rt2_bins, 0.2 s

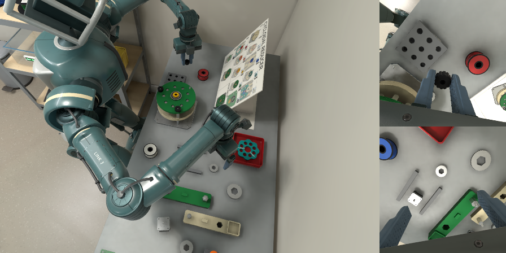R 462 -319 181, 0 0 -100, 54 -84 0, 106. L 406 158 135, 0 0 -100, 97 24 0, 24. Base. Camera 330 -622 883, 7 50 -86, 100 -8 3

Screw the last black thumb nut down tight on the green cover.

0 128 128 128 128 128 128 10 128 112 133 129 128 157 216 128 128 128
